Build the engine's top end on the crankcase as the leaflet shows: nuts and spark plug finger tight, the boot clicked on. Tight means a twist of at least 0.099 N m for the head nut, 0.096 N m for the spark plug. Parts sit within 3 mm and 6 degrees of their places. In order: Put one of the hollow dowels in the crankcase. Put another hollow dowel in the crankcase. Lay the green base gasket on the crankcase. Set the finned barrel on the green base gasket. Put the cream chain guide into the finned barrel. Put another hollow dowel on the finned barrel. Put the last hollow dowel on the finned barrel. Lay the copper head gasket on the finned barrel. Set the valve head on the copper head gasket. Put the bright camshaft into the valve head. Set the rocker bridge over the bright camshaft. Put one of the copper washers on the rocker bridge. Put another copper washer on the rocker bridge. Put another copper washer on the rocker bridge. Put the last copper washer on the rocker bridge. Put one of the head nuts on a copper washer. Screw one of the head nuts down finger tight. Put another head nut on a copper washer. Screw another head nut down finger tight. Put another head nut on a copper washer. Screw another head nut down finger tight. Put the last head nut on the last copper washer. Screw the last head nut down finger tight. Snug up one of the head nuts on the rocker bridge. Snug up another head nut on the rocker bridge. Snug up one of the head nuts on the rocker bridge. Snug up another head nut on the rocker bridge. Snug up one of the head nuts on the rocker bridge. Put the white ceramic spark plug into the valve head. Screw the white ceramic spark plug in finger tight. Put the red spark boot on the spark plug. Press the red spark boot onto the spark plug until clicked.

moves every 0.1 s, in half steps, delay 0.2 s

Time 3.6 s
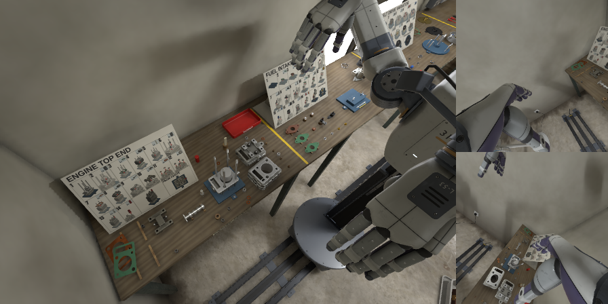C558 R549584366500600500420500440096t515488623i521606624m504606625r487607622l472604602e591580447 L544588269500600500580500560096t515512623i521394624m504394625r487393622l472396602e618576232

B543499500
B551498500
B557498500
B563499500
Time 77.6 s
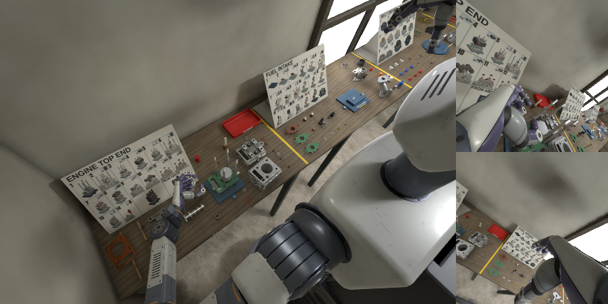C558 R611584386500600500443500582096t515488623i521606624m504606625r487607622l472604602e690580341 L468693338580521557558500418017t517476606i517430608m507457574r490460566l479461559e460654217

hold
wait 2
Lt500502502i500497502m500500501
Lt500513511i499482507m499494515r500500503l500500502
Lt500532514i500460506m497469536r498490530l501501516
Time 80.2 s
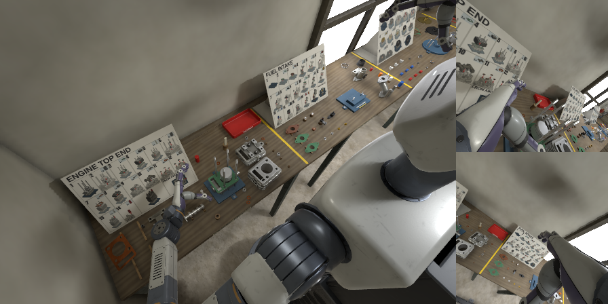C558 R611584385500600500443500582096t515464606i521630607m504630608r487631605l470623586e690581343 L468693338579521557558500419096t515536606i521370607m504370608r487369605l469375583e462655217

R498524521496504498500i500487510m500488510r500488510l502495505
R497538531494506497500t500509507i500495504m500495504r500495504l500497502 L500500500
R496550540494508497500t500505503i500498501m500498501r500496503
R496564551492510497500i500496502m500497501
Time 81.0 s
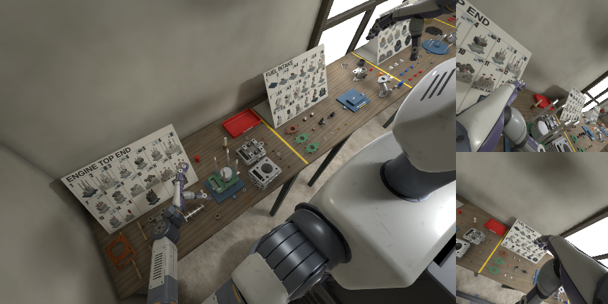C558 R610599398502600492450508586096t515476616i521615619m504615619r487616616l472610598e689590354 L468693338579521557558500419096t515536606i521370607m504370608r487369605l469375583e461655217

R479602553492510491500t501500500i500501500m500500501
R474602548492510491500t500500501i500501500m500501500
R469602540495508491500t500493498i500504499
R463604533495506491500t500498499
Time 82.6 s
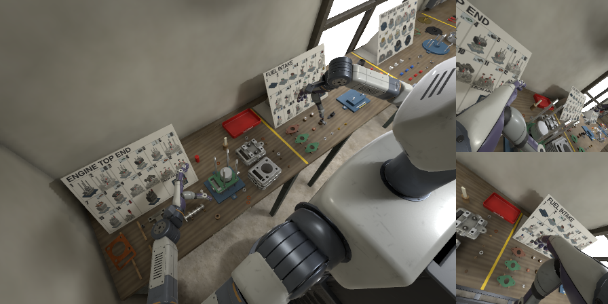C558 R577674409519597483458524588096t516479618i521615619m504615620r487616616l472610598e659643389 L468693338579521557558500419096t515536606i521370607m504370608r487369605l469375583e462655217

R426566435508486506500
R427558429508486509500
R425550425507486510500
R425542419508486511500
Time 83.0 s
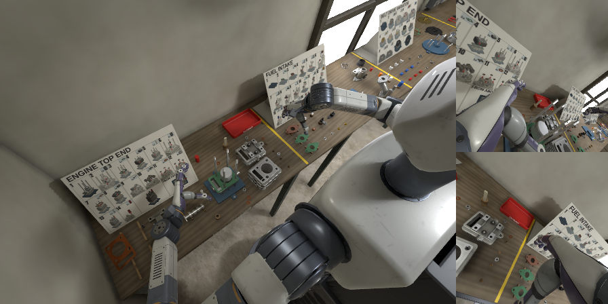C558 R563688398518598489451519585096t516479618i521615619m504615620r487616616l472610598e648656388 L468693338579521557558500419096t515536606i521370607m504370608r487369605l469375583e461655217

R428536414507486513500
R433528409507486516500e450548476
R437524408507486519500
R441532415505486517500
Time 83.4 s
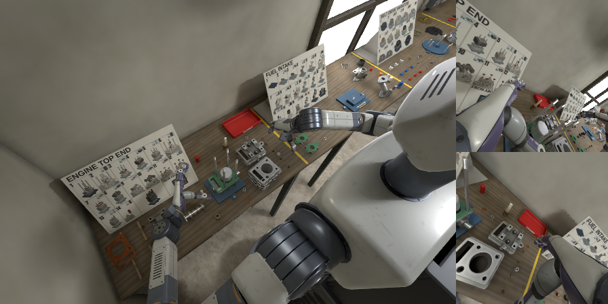C558 R549696382512599495443511581096t516479618i521615619m504615620r487616616l472611598e636668384 L468693338579521557558500419096t515536606i521370607m504370608r487369605l469375583e461655217

R448544428505488514500e471546456
R460554450504492510500e485538459
R475558471e499526467
R489552488500498503500e508514479
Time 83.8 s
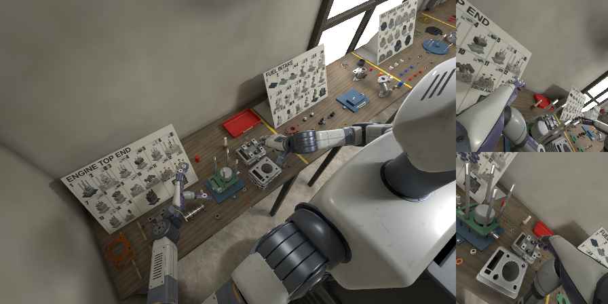C558 R538701368503600499436502577096t516479618i521615619m504615620r487616616l472611598e628677378 L468693338579521557558500419096t515536606i521370607m504370608r487369605l469375583e461655217

R496542496
R500528497
R501516499
R501510499
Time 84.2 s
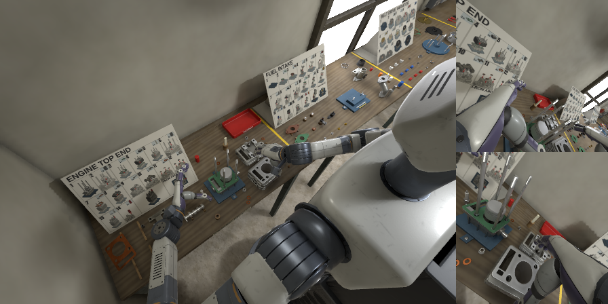C558 R535712364500600500434500575096t516479618i521615619m504615620r487616616l472611598e629680373 L468693338579521557558500419096t515536606i521370607m504370608r487369605l469375583e461655217

R500506500
hold
hold
R501512501
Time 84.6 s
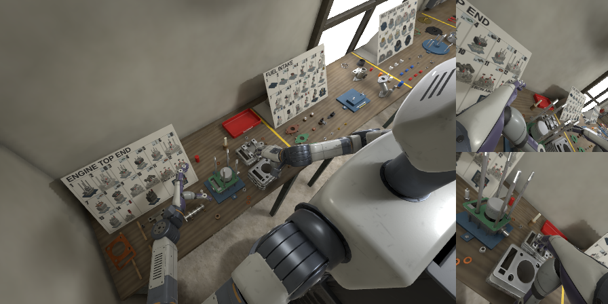C558 R535713364500600500434500575096t516479618i521615619m504615620r487616616l472611598e630681372 L468693338579521557558500419096t515536606i521370607m504370608r487369605l469375583e461655217

R503522500
R504532499
R501532499
R501536499
R499536499
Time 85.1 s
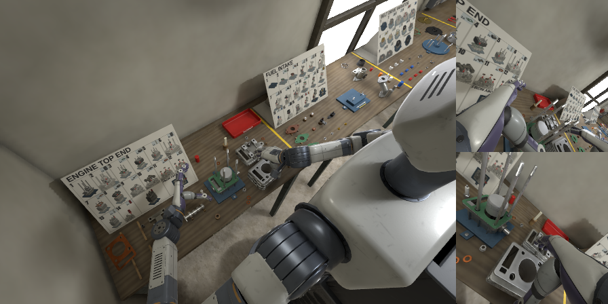C558 R535717364500600500434500575096t516479618i521615619m504615620r487616616l472611597e631681371 L468693338579521557558500419096t515536606i521370607m504370608r487369605l469375583e461655217

R501532499
R500524500
R501518501
R501512501
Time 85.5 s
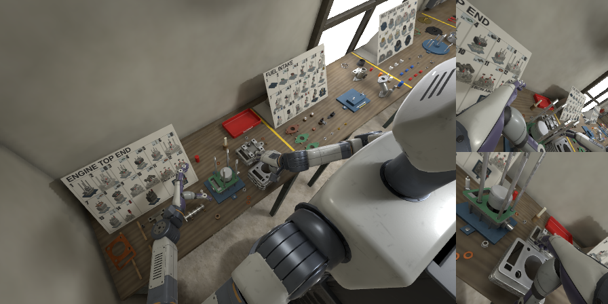C558 R535723364500600500434500575096t516479618i521615619m504615620r487616616l472611597e632682369 L468693338579521557558500419096t515536606i521370607m504370608r487369605l469375583e461655217

Rl500501499
R500502500
hold
hold
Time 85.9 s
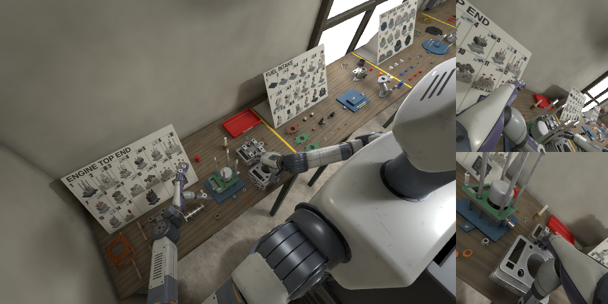C558 R536726364500600500434500575096t516479618i521615619m504615620r487616616l472612597e633682369 L468693338579521557558500419096t515536606i521370607m504370608r487369605l469375583e461655217

R500504500
R500506500
hold
R500502500
hold
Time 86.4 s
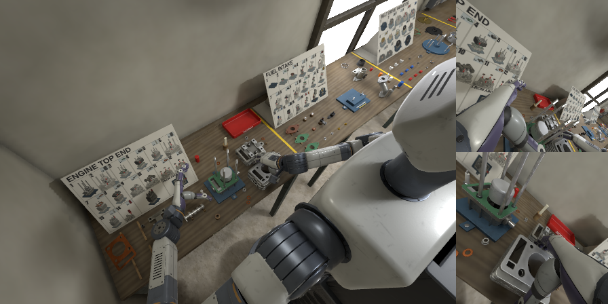C558 R536727364500600500434500575096t516479618i521615619m504615620r487616616l472610598e633682369 L468693338579521557558500419096t515536606i521370607m504370608r487369605l469375583e461655217

hold
Rt500504503i500494503m500496503r500495503l500491506
hold
Ri500495503m500496503r500495503
Rt500506503i500496503m500495503r500495503l500496502
Ri500497502m500495503r500496502l500496502
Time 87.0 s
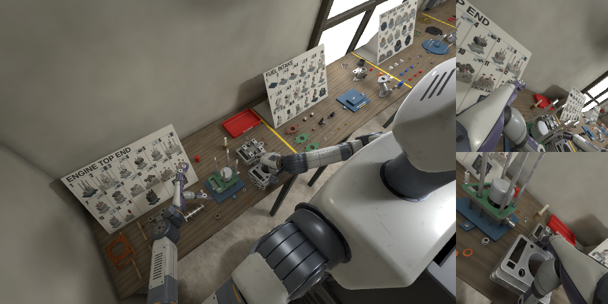C558 R536727364500600500434500575096t515482620i521610621m504612622r487612619l472604603e633682369 L468693338579521557558500419096t515536606i521370607m504370608r487369605l469375583e461655217

Rt500506503i500500499m500494502r500495501l500497501
Rt500501500m500494500r500495501l500502499
Rm500495500r500494500
Rt500505502i500496502m500501500l500501500
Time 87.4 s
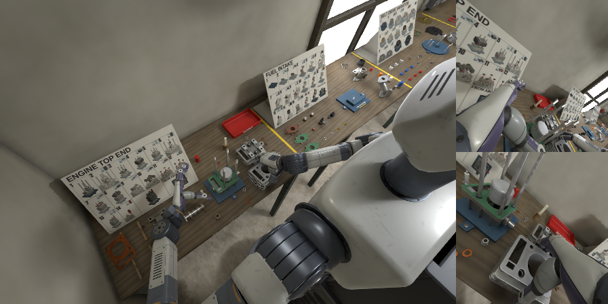C558 R535727364500600500434500575096t515485622i521610622m504607625r488607621l472600605e633682369 L468693338579521557558500419096t515536606i521370607m504370608r487369605l469375583e461655217

Rt500520506i500488505m500498501r500499500l500498501
Rt500534506i500482505m500493501r500496501
Rt501543505i499478506m500489501r500493502
Rm500488501r500492502
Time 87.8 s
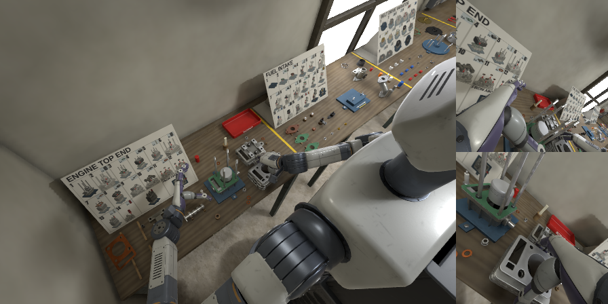C558 R535727364500600500434500575096t515485622i521609623m504605625r487604621l472601604e633682369 L468693338579521557558500419096t515536606i521370607m504370608r487369605l469375583e461655217

Rt501537503i499478505m500487501r500491502e498496507
R499500501i500477506r501492502
R500498500
R500494500
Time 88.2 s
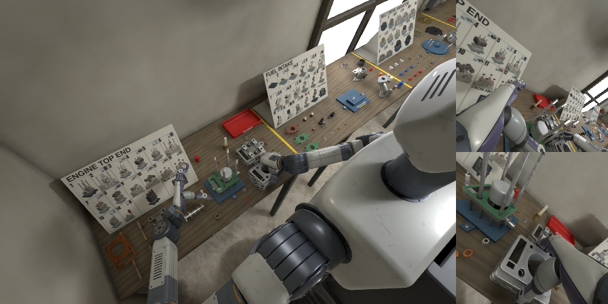C558 R536726364499600500434499575096t515490624i521608623m504604626r487604621l472600605e633682369 L468693338579521557558500419096t515536606i521370607m504370608r487369605l469375583e461655217

R499490499
R499486499
R500484500
R500486500t499538503i500480505r500494501
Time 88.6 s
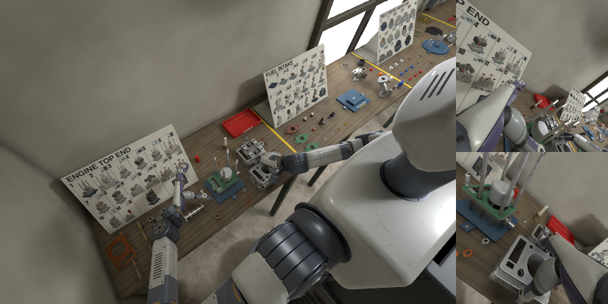C558 R536726364499600500434499575096t516490624i521608623m504604626r488604622l472600605e633682370 L468693338579521557558500419096t515536606i521370607m504370608r487369605l469375583e461655217

R500488500
R500490500
R503492500
Rt499537503i500484504r500494501
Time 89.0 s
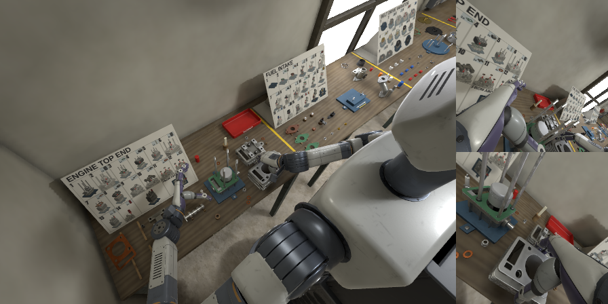C558 R536724364500600500434500575096t516490624i521605625m504603626r487603622l472600605e632682370 L468693338579521557558500419096t515536606i521370607m504370608r487369605l469375583e461655217

hold
hold
R501494499
R501492499
R500490500
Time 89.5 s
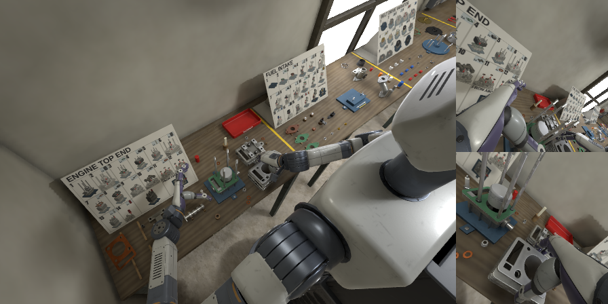C558 R536724364500600500434500575096t516491624i521604625m504603626r487603622l472600605e632681370 L468693338579521557558500419096t515536606i521370607m504370608r487369605l469375583e461655217

R500492500
R500494500t498535502i499486503m501488500r501494501
Rt502530501i499486502m500493500r500499500l500497501
R500506503t502529500i499484502m500491500r500499499
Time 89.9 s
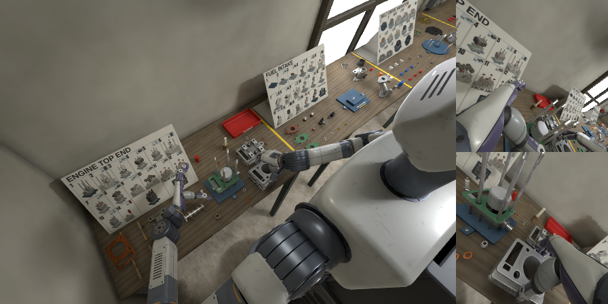C558 R536721364499600500434500575082t514500626i521597627m504598626r487598623l472600605e632681370 L468693338579521557558500419096t515536606i521370607m504370608r487369605l469375583e461655217

Rt502530500i499484502
Rt502533500r500498500
Rr500497500
hold
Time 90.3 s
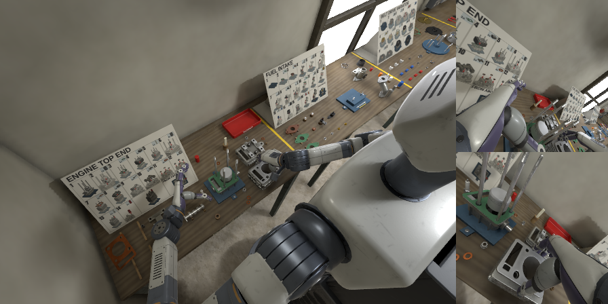C558 R536721364499600500434499575081t514501626i521596627m504597626r488596622l472597606e632681370 L468693338579521557558500419096t515536606i521370607m504370608r487369605l469375583e461655217

Rt501517502i500493502m500496500r500499500
Rt500501500i500501500m500501500r500501500
Rt500498500i500503500m500503500r500503500l500501500
Rt500497499i500505498m500505500r500504500l501502499
Rt500490497i500513495m500514497r500516497l500508496
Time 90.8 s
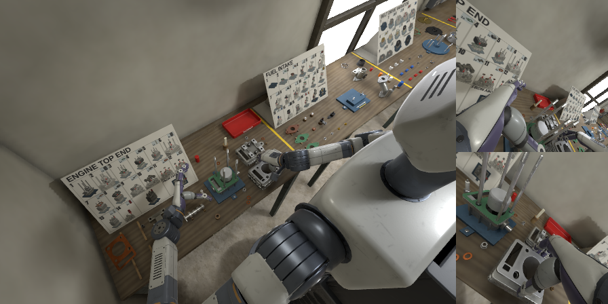C558 R535721364499600500434499575082t514500626i521596627m504597626r488595622l472597606e632681370 L468693338579521557558500419096t515536606i521370607m504370608r487369605l469375583e461655217

Rt500476489i500528484m500524488r500525489l500522484
Rt503469483i500531479m500517490l499519486
Rt499480488i500516489m500512492
Rt500494495i500502498r500504497l499504496
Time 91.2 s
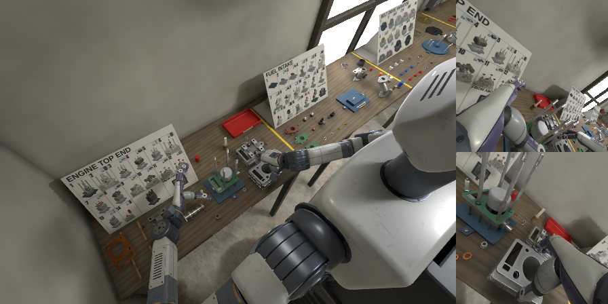C558 R536721364500600500434500575096t514493624i521603625m504607625r488607621l473603603e632681370 L468693338579521557558500419096t515536606i521370607m504370608r487369605l469375583e461655217

Rt499502501r500502499
Ri500497502
hold
R500492500
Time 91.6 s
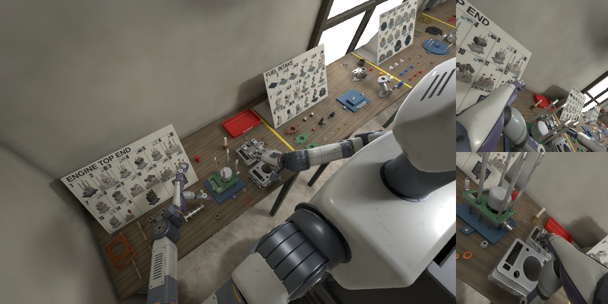C558 R536722364500600500434500575096t515469612i521624612m504623614r487623611l471619590e632681370 L468693338579521557558500419096t515536606i521370607m504370608r487369605l469375583e461655217

R499480499
R499468499500494500500
R499462499500486500500
R501468501500476500500
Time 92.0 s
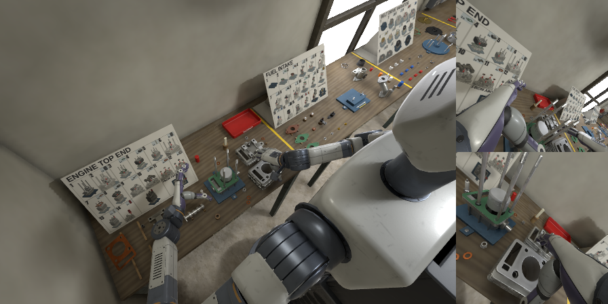C558 R536720364500600500434500575096t515471613i521623613m504623614r487624611l471620589e632681371 L468693338579521557558500419096t515536606i521370607m504370608r487369605l469375583e461655217

R501480501500468500500
R501492499499462501500
R501498499500460503500e525462534
R500500500500458503500
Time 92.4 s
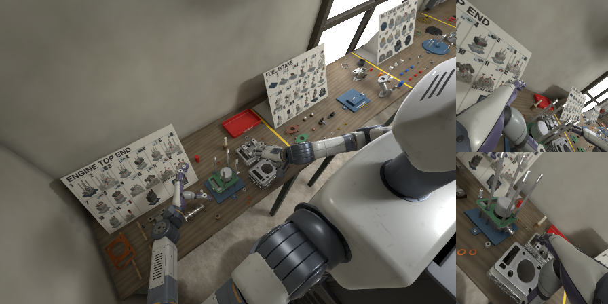C558 R536714364500600500422500563096t515471613i521623613m504623614r487624611l471620589e633678375 L468693338579521557558500419096t515536606i521370607m504370608r487369605l469375583e461655217

R500500500501460501500
R500500500500458500500
R500498500499460501500
R500498500499460501500
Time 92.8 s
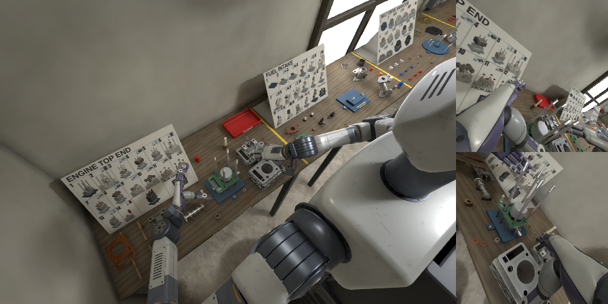C558 R536714364499600501408499540096t515471613i521623613m504623614r487624611l471620589e637671381 L468693338579521557558500419096t515536606i521370607m504370608r487369605l469375583e461655217

R500498497499460501500
R500498500499458501500
R499498499499458501500
R501498499500460500500
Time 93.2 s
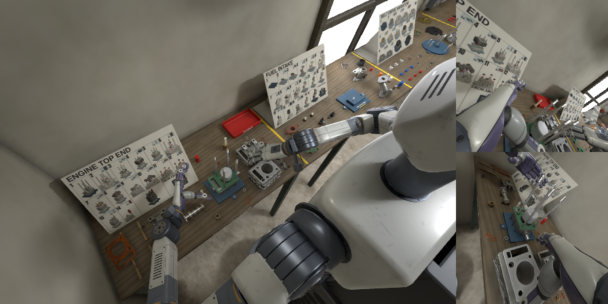C558 R536714364498600500401498514096t515471613i521623613m504623614r487624611l471620589e640665386 L468693338579521557558500419096t515536606i521370607m504370608r487369605l469375583e461655217

R500498497500460500500
R500498500499460501500
R500498500499460501500
R501500501500460503500
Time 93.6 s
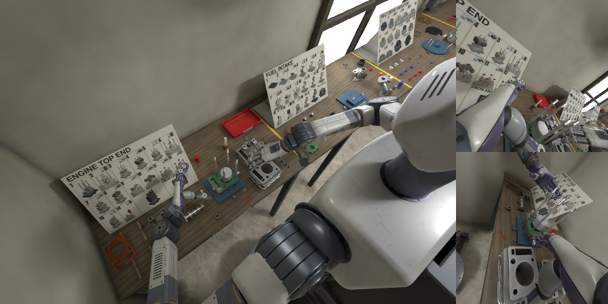C558 R536714363498600499401498486096t515471613i521623613m504623614r487624611l471620589e639658391 L468693338579521557558500419096t515536606i521370607m504370608r487369605l469375583e461655217

R500498500500458503500
R500500500500458500500
R499498499500460500500e476474521
R500504500500460500500e476480518
